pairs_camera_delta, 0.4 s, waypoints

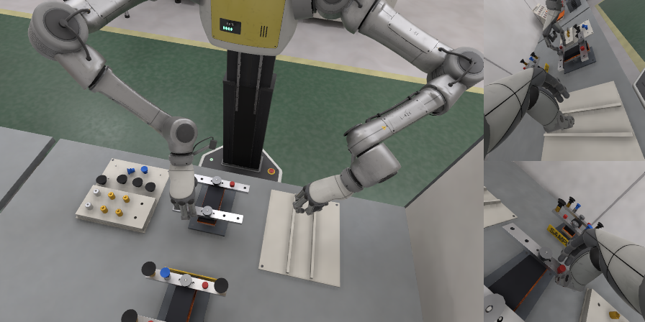R -150 135 839, -2 63 77, 1 77 -63, 27, tips 15 29 134, 26 71 135, 7 73 135, -11 44 65. L 200 130 824, -6 60 80, 98 -11 15, 40, tips 14 -23 134, 26 -79 135, 7 -79 135, -11 -43 71. Base. Camera 860, 5 -60 -80

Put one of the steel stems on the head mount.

R: position x=-3 y=-6 z=-6 rotation rx=+0.0 ry=-0.2 rz=-0.2 grip=+3 thumb thumb_x=+0 thumb_y=-1 thumb_z=+0 index index_x=+0 index_y=+3 index_z=+0 middle middle_x=+0 middle_y=+2 middle_z=+0 ring ring_x=+0 ring_y=-1 ring_z=+6 | L: position x=+0 y=+0 z=+0 thumb thumb_x=+0 thumb_y=+0 thumb_z=+0 index index_x=+0 index_y=+0 index_z=+0 middle middle_x=+0 middle_y=+0 middle_z=+0 ring ring_x=+0 ring_y=+0 ring_z=+0 | base forward=+0 left=+0 turn_left=+0.0
